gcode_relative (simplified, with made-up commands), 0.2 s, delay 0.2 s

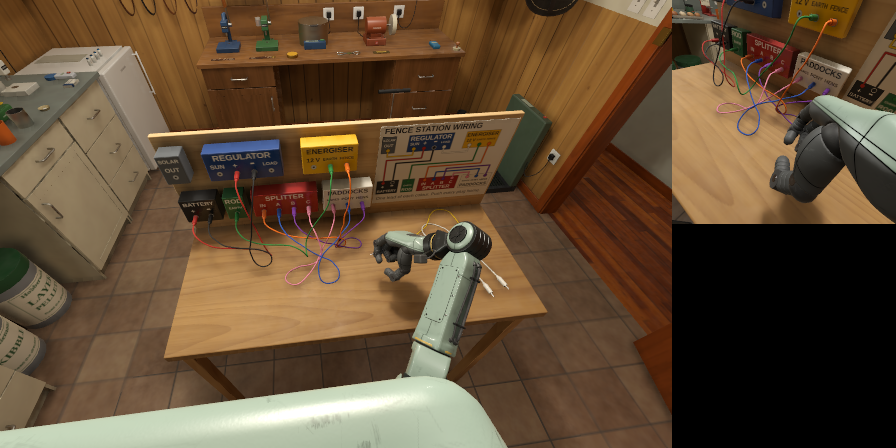R 223 522 105, -39 -12 -91, -30 95 0, 11, tips 22 35 128, 23 78 130, 8 52 89, -13 48 80. Base. Head 83 48. Camera 42 78 804, 8 66 -74, 99 -12 0

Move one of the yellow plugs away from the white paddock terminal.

G91 G1 X0.0 Y0.0 Z0.0 A0.0 B0.0 C0.0 S10.8
M100 (base) -0.5 0.0 0.0
